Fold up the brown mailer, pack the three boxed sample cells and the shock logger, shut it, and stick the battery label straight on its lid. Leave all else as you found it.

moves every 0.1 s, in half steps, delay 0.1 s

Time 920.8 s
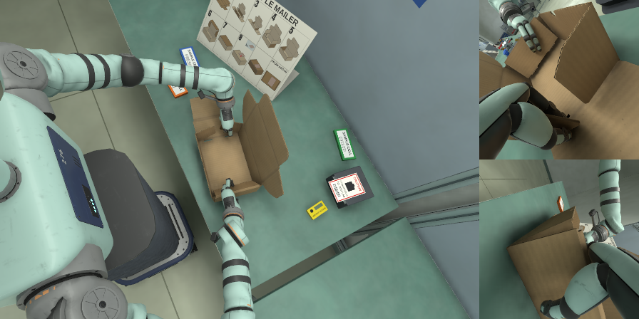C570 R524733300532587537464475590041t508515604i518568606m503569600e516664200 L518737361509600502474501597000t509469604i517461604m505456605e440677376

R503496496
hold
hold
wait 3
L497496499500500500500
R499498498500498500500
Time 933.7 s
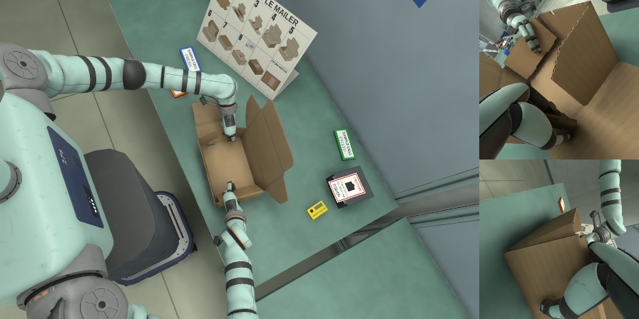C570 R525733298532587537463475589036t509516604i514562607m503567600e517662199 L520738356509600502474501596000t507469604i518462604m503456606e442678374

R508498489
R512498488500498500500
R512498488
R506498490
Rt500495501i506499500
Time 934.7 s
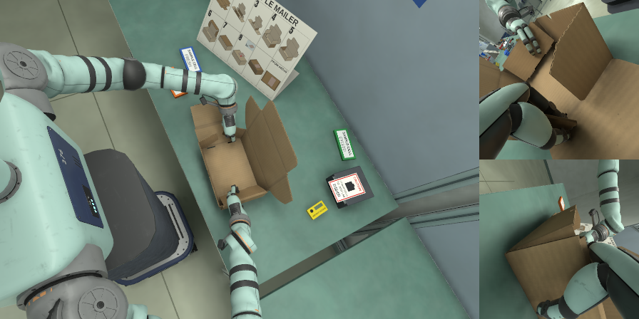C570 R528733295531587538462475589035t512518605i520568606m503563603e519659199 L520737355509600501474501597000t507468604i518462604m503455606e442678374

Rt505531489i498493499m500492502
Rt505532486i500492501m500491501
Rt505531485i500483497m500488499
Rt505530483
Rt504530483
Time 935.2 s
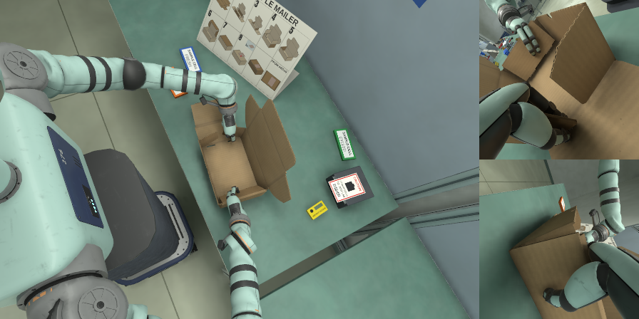C570 R528734295531587537462475589025t513528604i520567606m503564605e519658199 L520738356509600502474501596000t507469604i518462604m503456605e442678374

Rm501487496
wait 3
R497500499
R497502499
R497506499
R498510501
R498518501
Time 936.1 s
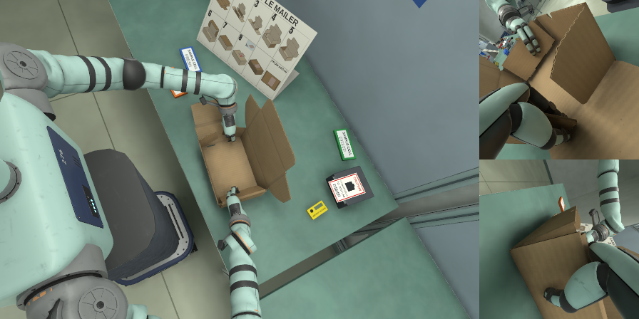C570 R528734295531587538462475589024t513529603i520567606m503564605e519659199 L520738356509600502474501596000t507469604i518462604m503456605e442678374

R500524500
R500530500 Lt506486496i499506497
R500532500
R500532500
hold
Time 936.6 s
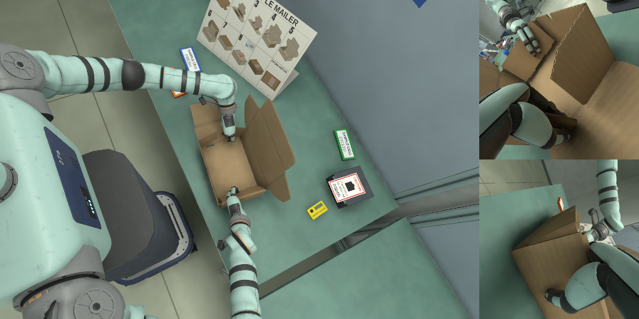C570 R527734295530588538463474589024t511529603i519567605m503565604e519659200 L519738356509600502474500596000t507469604i518461604m503456606e442678374

hold
Rt502512495
Rt498493500
Rt498491500
Rt499492500
Rt500496500 Lt505488496i498508496m501506497
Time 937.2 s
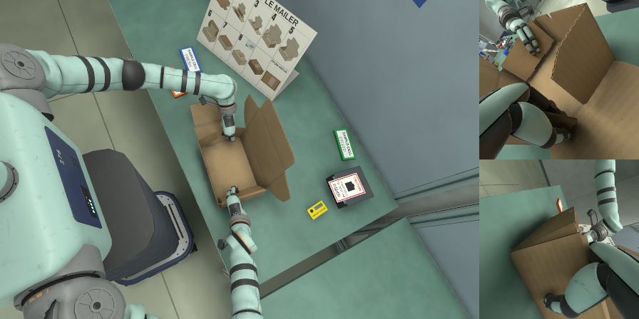C570 R527734296528587540462472588028t509522603i519564605m503562604e520658200 L519738356509600502474500596000t508468604i518460605m503456606e442678374

Rt500503500
Li499509496
Li501511495
hold
hold
R504522494
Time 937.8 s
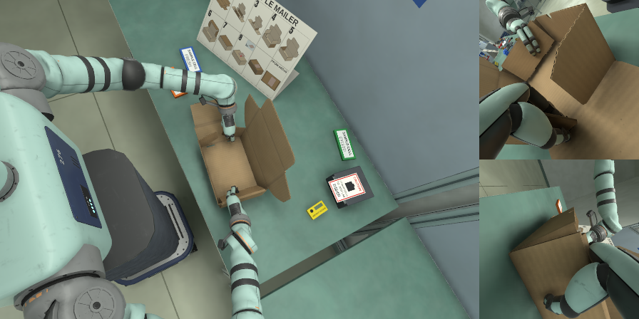C570 R527734296528587540462472588027t509523603i519564605m503562604e520658200 L519738356509600502474500596000t507469604i515461604m503456606e442678374

R502512495
R502504495
R503496492
R501494493t500505499m500492499
Rt500507499i500492498
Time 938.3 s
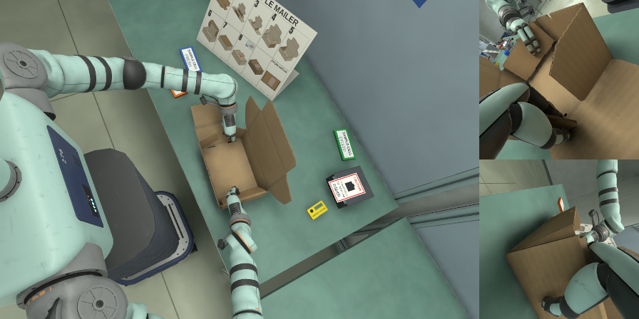C570 R528734295530587538462475589027t510519604i519559605m503557603e519658199 L520737356509600501474501597000t507468604i515461604m503455606e442678374

hold
Rm501493499
Rt498495500i500507500m500504500
Rt498491500i500512500m500510499
Rt497490499i500512499m500508497
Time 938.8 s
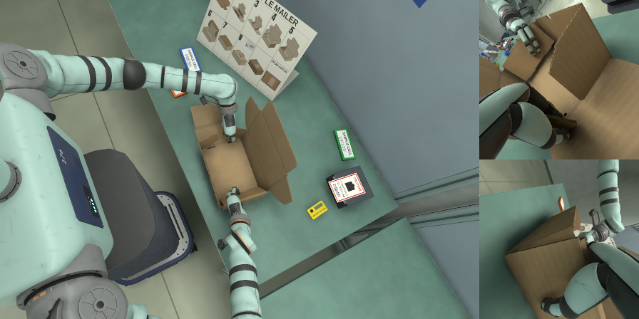C570 R528733295531587538462475589031t509517604i520562605m503559604e519659199 L520737355509600501474501597000t507468604i515461604m503455606e442678374

Rt499496499i500508499m500508497
Rt500502500i500499500m499509497
Ri500495501m499507500 Lt505489496
Rt500504500i500491501m499501502
Ri500488500m500495503
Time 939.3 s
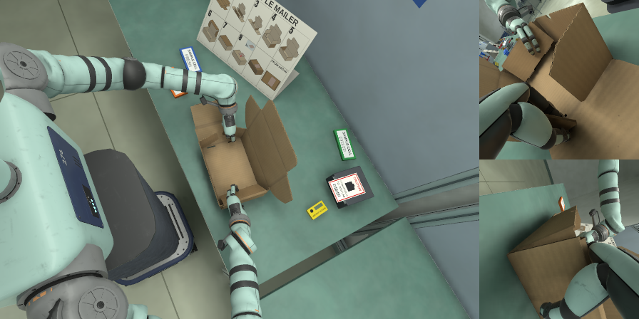C570 R528733295531587538462475589045t508513604i520568605m502573602e519659199 L520737356508600502474501597000t507469604i515461604m503456606e442678374

Ri500486499m501494502
Ri500488498
Ri500492498m500498500
Ri499497498m500499500
Ri499502498
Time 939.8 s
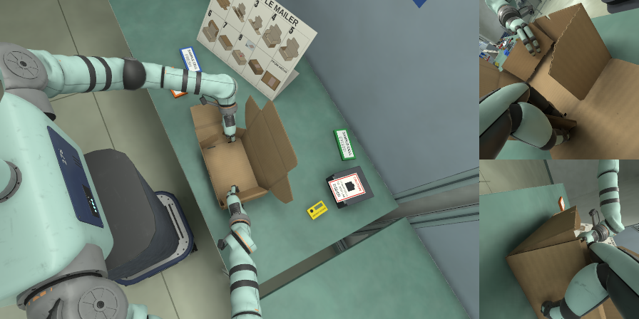C570 R528733295531587538462475589036t508515603i521560604m503567604e519659199 L520737356509600501474501597000t507469604i515461604m503456606e442678374

R498498496i498506499
R505498496500496500500i498508499
R511498495500494500500i499508501
R515498495500492500500i500504502
R514498493500492500500i502498502
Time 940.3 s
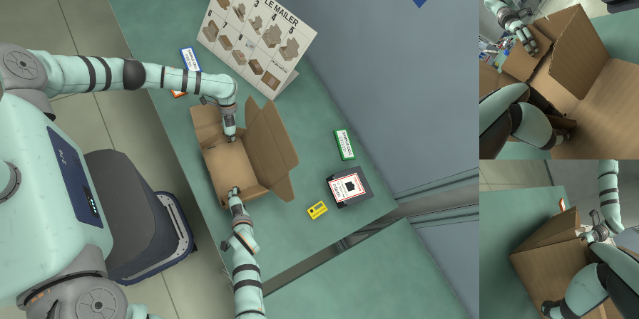C570 R530734294530587539459475588042t508515603i518572604m503567604e522655201 L520737356509600501474501597000t507469604i515461604m503456606e442678374

R509498496i502495500m500498499
Ri501494500m500496499
R499498498i500490499m500495499
Ri500488498m500495499
Ri499488497
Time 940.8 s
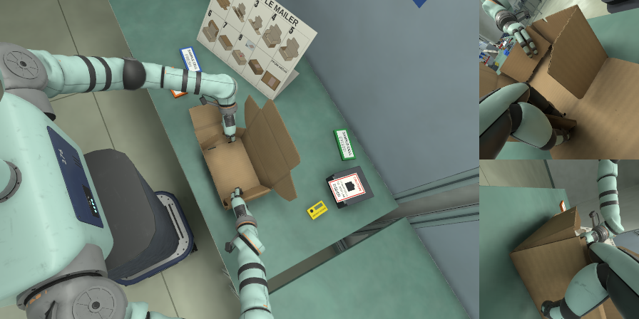C570 R531733294529587539457475587037t508515603i521565605m503564603e523653202 L520737356509600501474501597000t507469604i515461604m503456606e442678374

Rt502504501i497488499m501491501
Rt502514501i498493501m500492502
Rt504523497m501485493 Lt504489497m501507496
Rt506529491i499495501m500495501
Rt507531486i499494500m501488497
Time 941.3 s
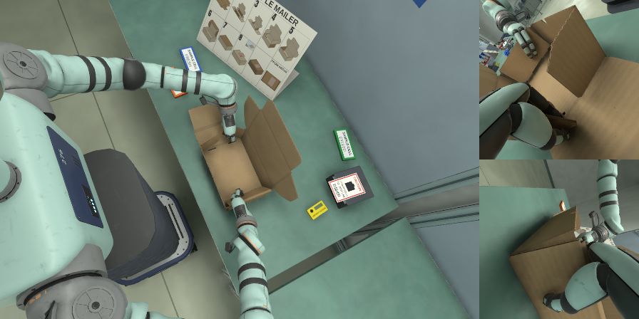C570 R531733294529587539457475587022t510525604i519561606m503559604e523653202 L520737356509600501474501597000t506468604i515461604m504456605e442678374

Ri499492499m501484493
Rt505524488i499489498
Rt505523489
hold
hold
R498494496 L502506490503496501500
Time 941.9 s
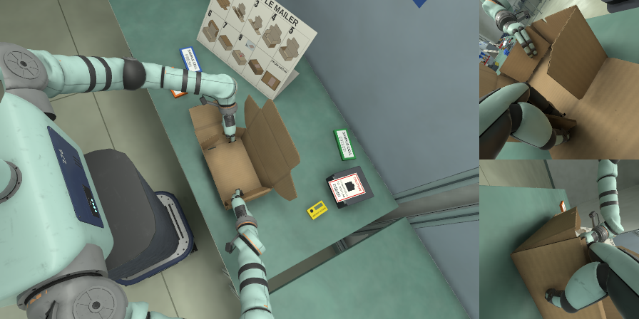C570 R531733294529587539457475587019t511529603i518562606m504560605e523652202 L520738356509600502474501596000t506469604i515461604m504456605e442678374

R500488496 L505514482503492501500
R500484496 L505518478502490499500
R497482499 L505522478500490500500t506488497i501509496
R499484503 L504524485t509484495i501507497m499505498
R504484503
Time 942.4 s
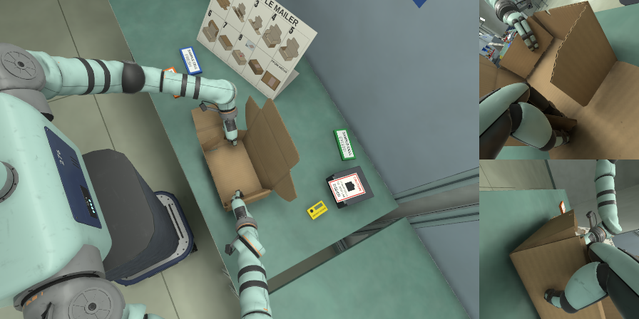C570 R531731292529587539457476587019t511528603i518561606m504559605e523651201 L521739352510600502467501594000t505471604i517462604m504457605e442679372

R503484501 L500524496502500504500
R503484501 L501524497
hold
hold
hold
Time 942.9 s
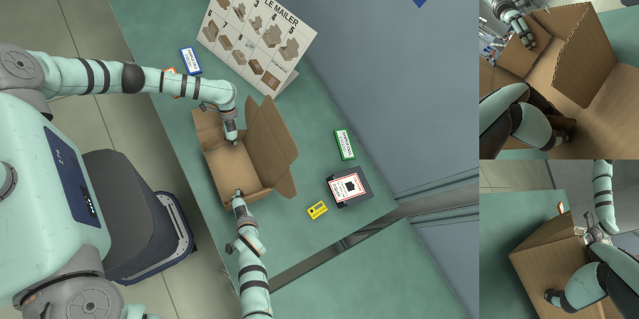C570 R531729292529587539457476587019t511528603i518561606m504559605e524649201 L521739351510600501467502594000t504469603i516462604m503457605e442679372

R502514504 L503510496
R499534507 L503498496
R497526508 L503494496
R495512504 L499490498
R495512503
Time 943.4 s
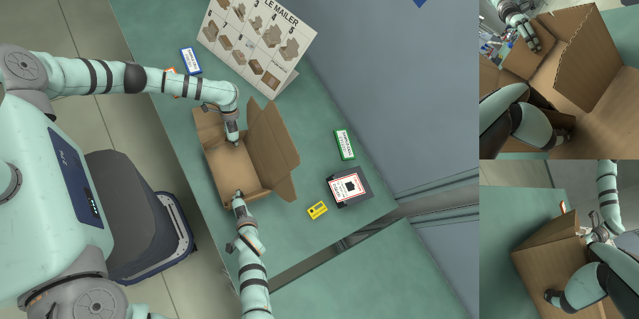C570 R532733293529587540457475587018t512528603i518560606m504558604e523652202 L522738351508600503467500594000t507470604i515460604m503458605e443679372

R495520503 L496494502
R496526500 Lt506484495i501509496m501503499
R496532500
R496534502
hold
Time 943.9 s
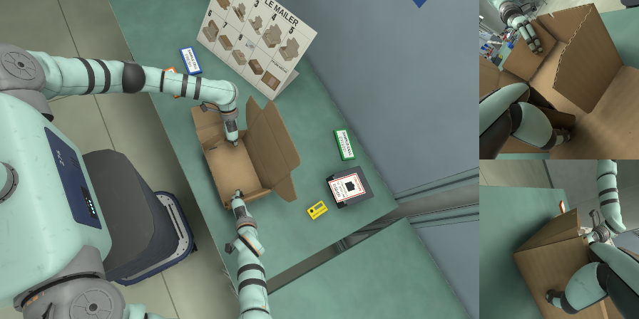C570 R531734293528587540457474587018t510529603i517560606m503558603e523653202 L522737351508600503467500594000t507469604i514460605m504458605e443679372

Lt505485495i502510496m500503498
hold
hold
hold
Rt502506498
Rt500493500
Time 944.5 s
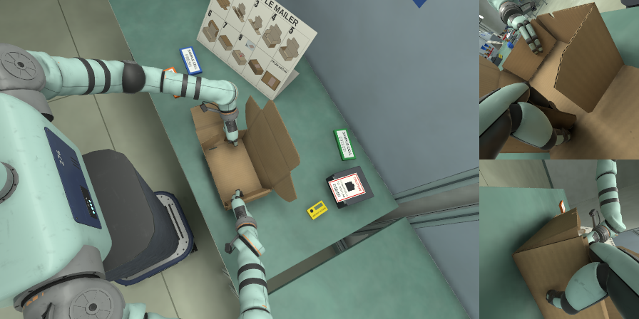C570 R531734293528587540458474587018t509528603i517560606m503558603e523653203 L522738351508600503467500594000t507470604i518460605m503458605e443679372

Rt500491500 Lt503485495
Rt500492500
Rt500496500
Rt500503500
hold
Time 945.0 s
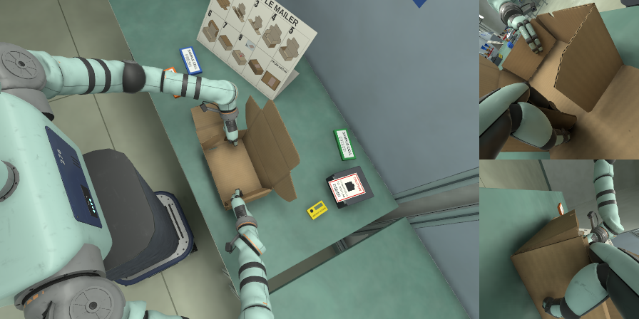C570 R531734294525587542457472586024t509520603i517557606m503556603e523653204 L522738351508600503467500594000t507470604i517460605m503458605e443679372

hold
hold
R500520496
R502510495
R501502497
R501494497497502493500
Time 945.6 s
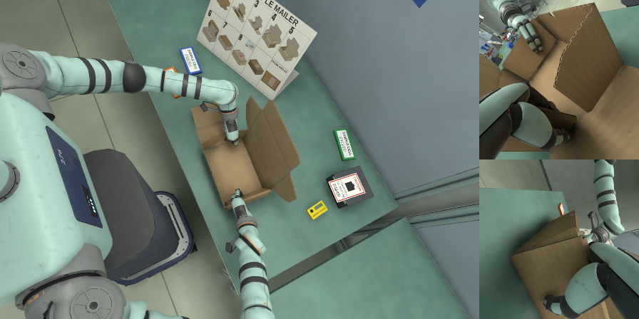C570 R531734294526587541457473586021t509521603i518556606m504554602e523652203 L522738351508600503467500594000t506469604i517461604m503458605e442679372

Rt500505499m500491496
R498496496t500508498i499497500
Ri499497500m500492495
Ri499496500m501491495
Rt498496500i500505500m500502499
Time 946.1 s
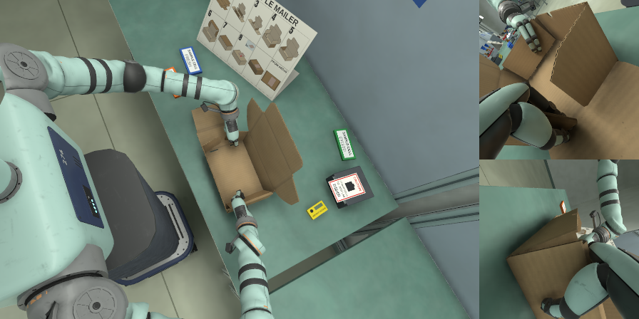C570 R531733293529587539457475587021t509517603i517552605m503550601e523652202 L522737351508600503467500594000t506469604i517462604m503457605e442679373

Rt498492500i500508499m500508498
Rt498492500i500508499m499508498
Ri500510500m500508498
Rt499500500i500512500m500509498
Rt500503500i500513500m500511500
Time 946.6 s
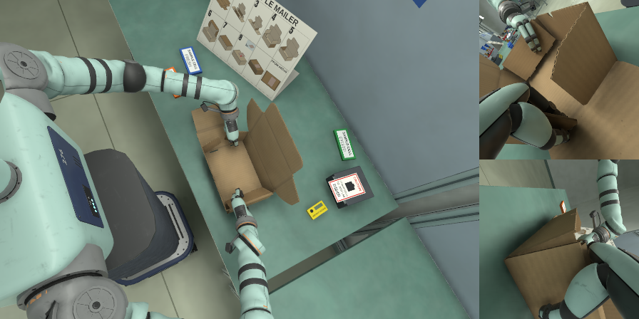C570 R531733294529587540457475587038t507509603i517562605m503558599e523653202 L522738351508600503467500594000t506469604i517462604m503457605e442679373

Rt500504500i500504501m500513502
R498498501i500496500m500507502
Ri500489500m500500501
Ri500484499m500496500
Ri500485498
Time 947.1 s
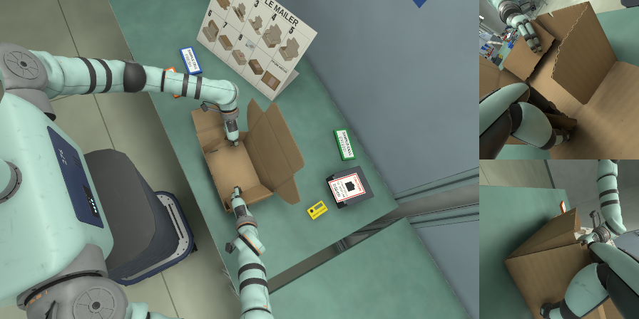C570 R531733294529587540457475587044t507512603i517566605m503571600e523653202 L522738351508600503467500594000t506469604i517462604m503457605e442679373

Rt501502500i500486498
Rt502504499i500491498
Rt503506499i500496499
Rt503507499i501502500
R505498496500498500500t503509499i501506500
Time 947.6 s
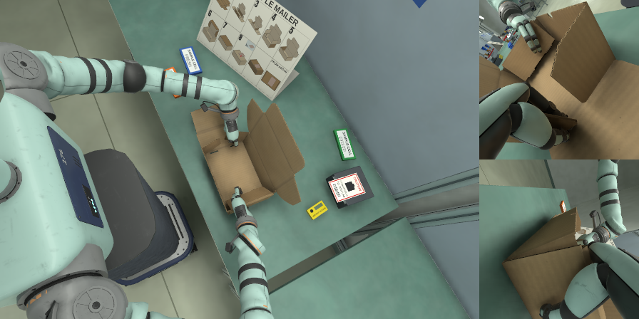C570 R531733294529587540457475587040t508512603i517561605m503568600e523653202 L522738351508600502467501594000t506468604i517462604m503456605e442679373

R513498490500496500500t504510499i501508500
R518496487500494500500
R521498488500494500500t500493501i498495500
R515498490500496500500t498485502i498489500 Lt504486495m501506497
Rt498491502i498487500
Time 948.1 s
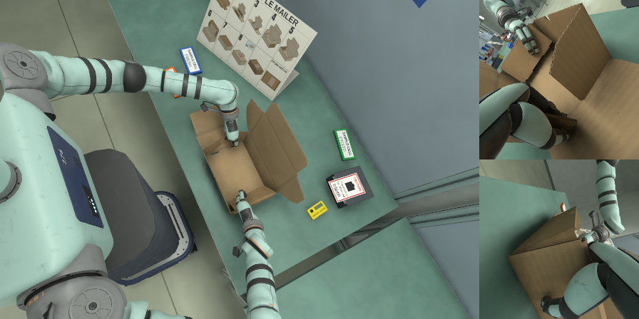C570 R536733291527587541453475584043t510512604i516568606m503568600e525648205 L522737351508600502467501594000t506468603i517461604m503456605e442679373

Rt500499500
Rt501504499
Ri500493499
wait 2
L497498499500500500500
hold
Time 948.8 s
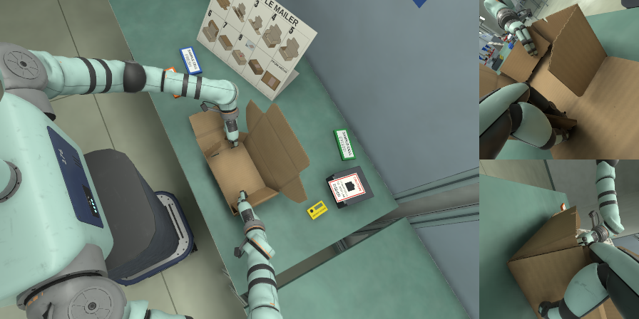C570 R536733291527587541453475584041t510512603i515564606m503568600e525648205 L522737351508600502467501594000t506467603i517461604m504455605e442679372

hold
L498496501t504488496
hold
hold
R499498498
hold
R499498498 L498498501
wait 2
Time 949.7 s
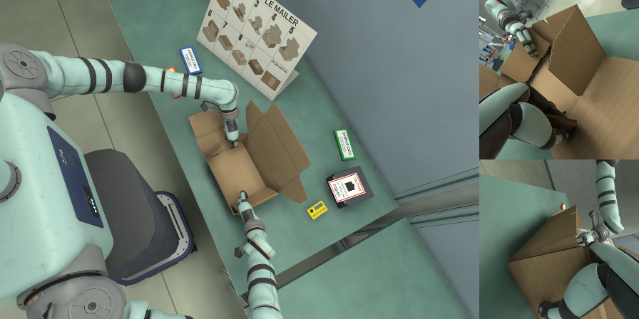C570 R536734291527587541453475584040t510513603i515563606m503568600e525648205 L522737351508600501467502594000t506467603i517461604m504455605e442679372

Rt502510501i502498499m500492503
Rt502514502i503500500
Rt504524496i503500499m500485494
Rt505531489i502489500m500485494
Ri501487499m500485494
Ri501483496m501485493 Lt505488496i499509496
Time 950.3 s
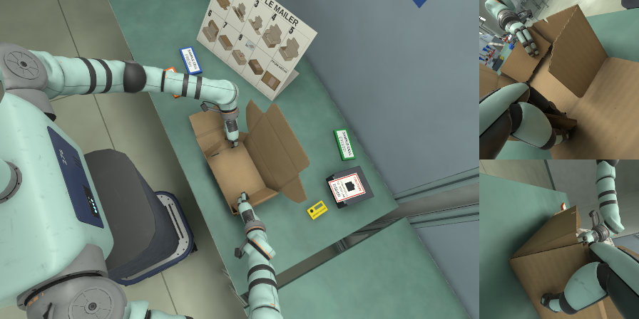C570 R537734290527587541453475585028t512523604i518565606m503562601e525648205 L522737351508600501467502594000t506468603i517461604m504456605e442679372

Ri501483496
hold
Ri499485497m500487494
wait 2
R499492498 L502506495503496501500
R498488496 L507514488504494500500
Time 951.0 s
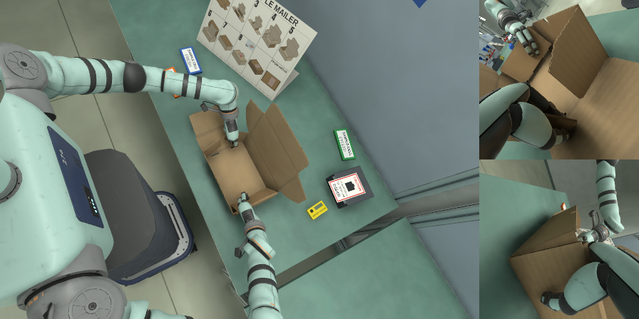C570 R537734291527587541453475585026t513523604i520563606m503560601e525647205 L522738351508600502467501594000t506468603i517461604m504456605e442679372

R498484496 L508518485504494500500
R498484496 L506522484503494501500
R501484497 L502524490504494503500t508485495i500507497
R502484499
R504484498 L499524498504500503500
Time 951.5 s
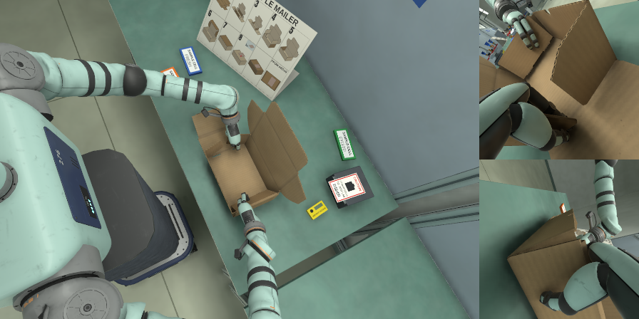C570 R536730290527587540453475585026t514523604i520562606m503560600e526645204 L524739348509600503462501592000t506469603i518462604m504457605e444679370

R504482498
R502486499
hold
hold
Rt496489500i500504500m500510499
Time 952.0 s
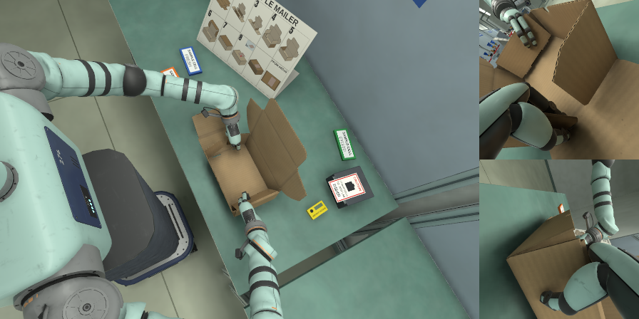C570 R537729290527587540453476585025t514523604i520562606m503560600e526644204 L524739348511599502462502593000t507469603i518462604m504456605e443680370

Rt496484499i500506500
R501494497i501507500m500510499
Ri501505500
Rt499499500i501500500m500500501
Rt500505501i500495500m500498501
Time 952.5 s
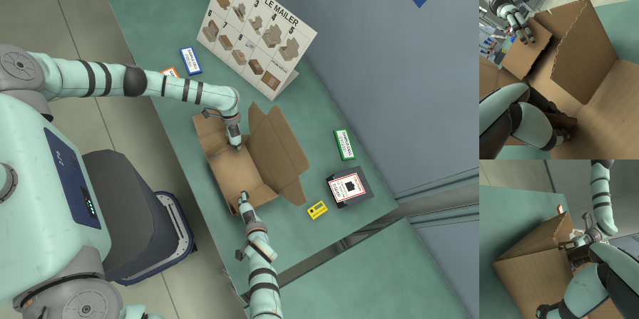C570 R536728289527587541453475584049t510508603i521569606m503570599e526643203 L525739347509599504462500592000t507469603i518462604m504457605e444679370

Rt500506501i499490500
Ri498487499
Rt500503500i498486498
hold
Ri500497499
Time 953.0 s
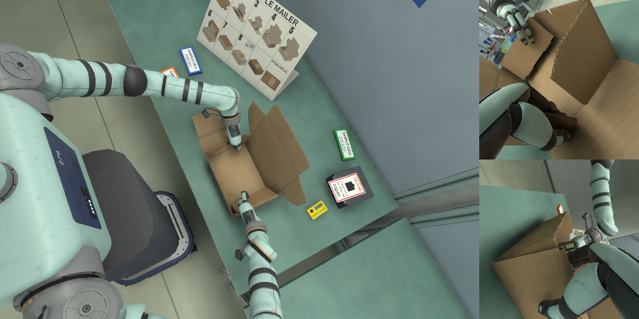C570 R536728289527587541453475584036t510514604i520557605m503568600e526643203 L525739347509599504462500592000t507469603i518462604m504457605e444679370

Ri501505500
R504500500i502512500
R511508499500498500500i502515500
R515518499500494500500i501516500
R517524499500494500500i500509500
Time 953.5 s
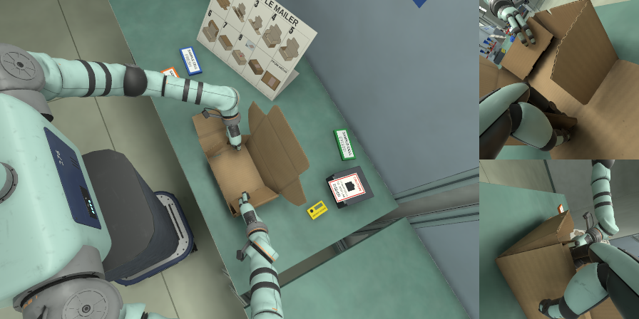C570 R538729289527587542452475584042t510515604i522570605m503568600e526643204 L525739347509599504462500592000t507469603i518462604m504457605e444679370

R519522498498494501500i499498502
R513512500i499489501m500499500
Ri499489500m500498500
Ri499487499m500497500
Ri499484498
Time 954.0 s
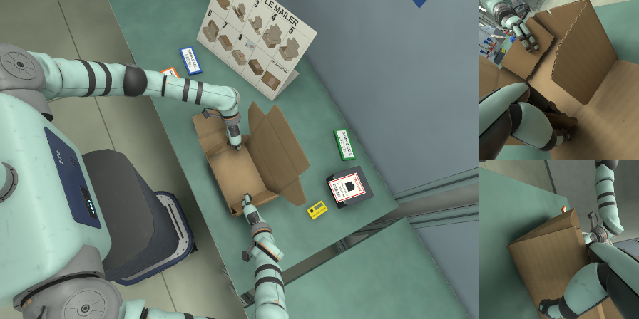C570 R540733289525587542449475582042t510515604i521570606m503568600e527645208 L525739347509599504462500592000t507469603i518462604m504457605e444679370

R504500498i499482498m500500499
Rt501507500i497494498m500492503
Rt501516501i496501499m500492503
Rt504526495i497503499m501485494
Rt505530489i499495500m501492502
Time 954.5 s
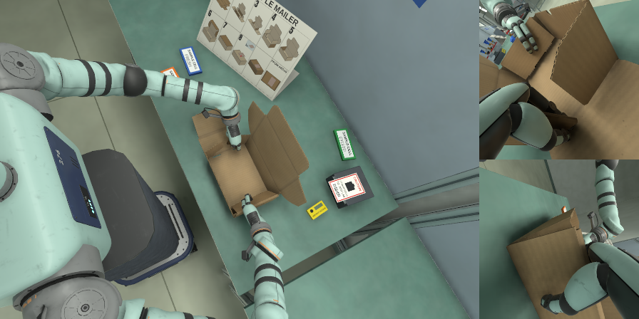C570 R540733289525587542449475582026t512527605i518569605m503564603e527645208 L525739347509599504462500592000t507469603i518462604m504457605e444679370

Rt506530485i500491501m500490501
R503500501500500500500t506530482i500483497m500489500
Rt506529482i500483497
Rt505529481m500488497
hold
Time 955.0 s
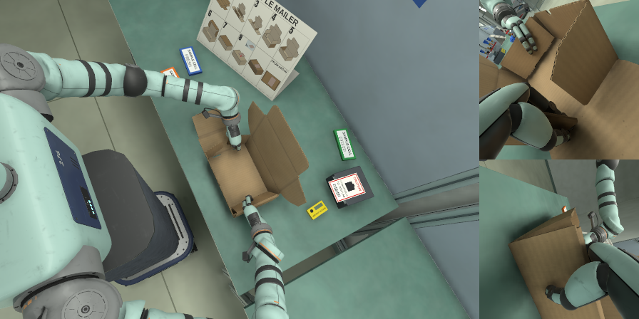C570 R541733288525587542449475582021t513533602i519567606m503565605e527645208 L525739347509599504462500592000t507469603i518462604m504457605e444679370

hold
R501496502
R502490499
R502486499
R503486496
R504486494
R504484494
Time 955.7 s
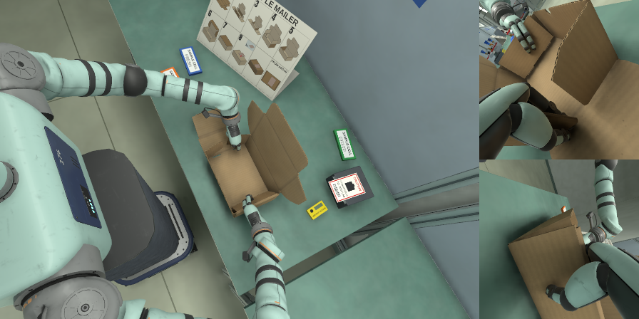C570 R541731288525587541449476582020t513533602i519567606m503565605e527643207 L525739348509599503462500592000t507469603i518462604m504457605e444679370

R504480494
R504478494
R504482494
hold
hold
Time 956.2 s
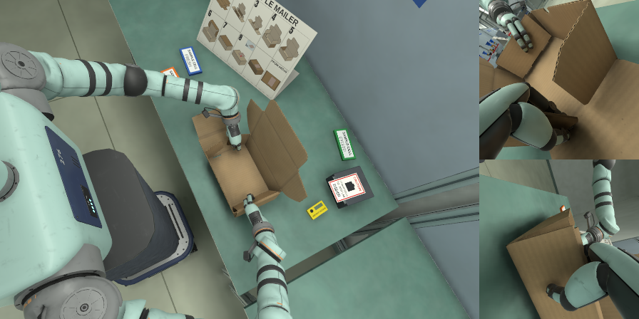C570 R541728288526588540449477583020t513534602i519568606m503566606e528640207 L525739347510599502462502592000t507468603i519461604m504456605e444679370

hold
R501500493 L496518502506496504500t504493498i499503499m500503499
R499510494 L496512502504494505500t500499500i500499500m500501500
R500514496504496500500 L497504499504492505500t500501500m500499500
R498516496 L497498499505492502500t500502500i500498501m500498500
L498488501t501502500i500497501m500497500
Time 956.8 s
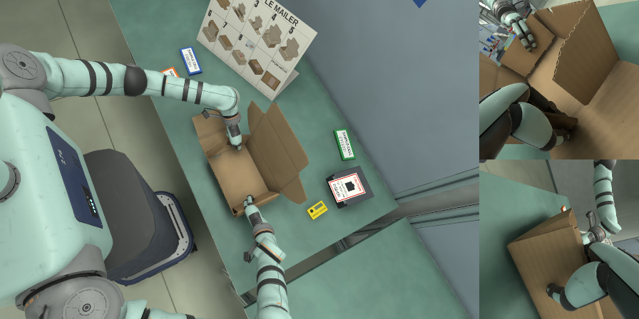C570 R541731288525587541448476582019t514535601i519568606m503566606e527643207 L525739347508600503459500591000t506469603i519461604m504456605e443680370

R497500499 L496476500501496502500t501502500i500496501m500497500
L493448494498494505500t503509500i501487500m500492500
L490422487496492506500t504514501i500479500m500487500
L484412476501490497500t504517501i500477500m499483501
L482414462505490487500t503518501i499479500m499482501
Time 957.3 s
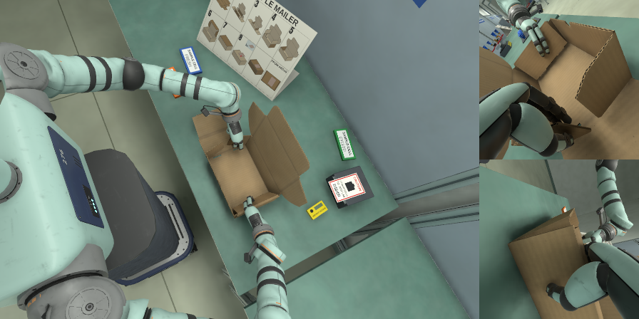C570 R541733287525587542448475582019t514535601i519568606m503565606e527644207 L524726345505600504452499588024t510481604i519445605m504444605e440677377

L489436439506490484500t502518500i499481500m499483500
L500462420504490485500t501516500i499483499m500483499
L508490410501490488500
L515516409t500503500i500495500
L517544423m500498500
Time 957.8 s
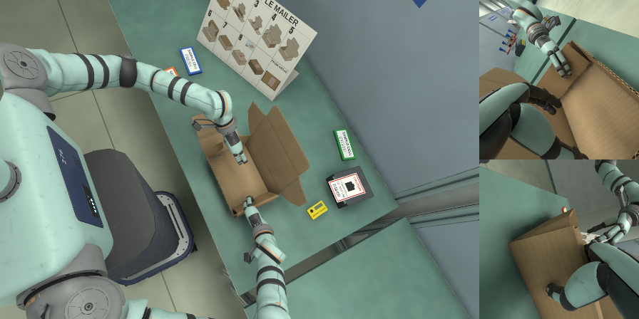C570 R541733288525587542448475582019t514535601i519568606m503565606e527644207 L524715326517598509444502583073t512504605i518419605m504419605e441680372

L516566446499500503500
L513578472
L510580493
L506566504
L503548507
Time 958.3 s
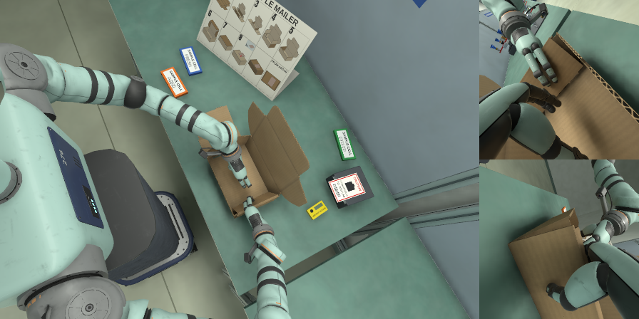C570 R541733287525587542448475582019t514535601i519568606m503565606e527644207 L529732316515598509444501583072t512503605i518418606m504418605e444684362

L503536505
L502526504
L498528505t500496501i500501500m500501500
L499528507501500502500t501491501i500504500m500503500
Lt502486502i501506501m500504500
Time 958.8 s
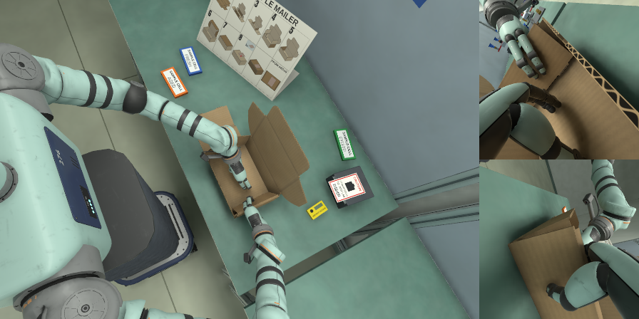C570 R541732287525587542448475582019t513535601i519567606m502565606e527644207 L530739316516598508444503583074t511505604i517420606m504418605e445685359

hold
Lt502489502i501504501m500501500
R498502501 Lt501492501i501502500m500499500
R498510501500500500500 Lt501493501m500498500
R496516502496502500500 Lt501494501i501501500
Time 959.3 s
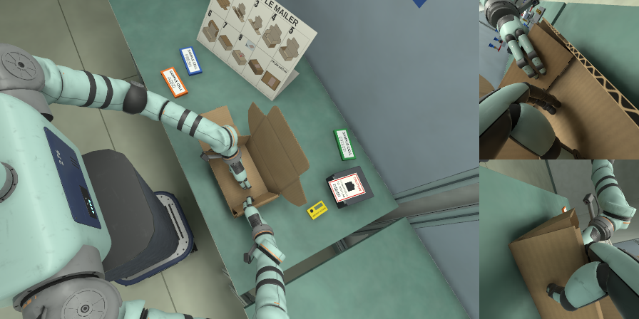C570 R541733287525587543448475582019t513535601i519567606m502565606e527645207 L530739316516598508444502583073t511506604i517420605m504421605e445685359

R496522502493504499500 Lt501495501m500498500
R497526504491504495500 Li501500501
R498528505489504496500
R498528505490502498500 Lt502496501
hold
